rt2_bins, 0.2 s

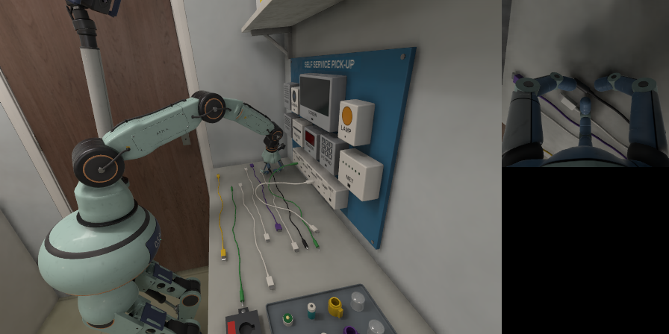R 560 391 6, -2 34 -94, 5 -94 -34, 30, tips 0 -23 133, 20 12 132, -20 12 133. Base. Camera 319 -678 539, 12 90 -42, 98 -17 -9

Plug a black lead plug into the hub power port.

0 128 128 127 128 128 128 202 128 128 128 128 128 128 128 128 128 128 128 128
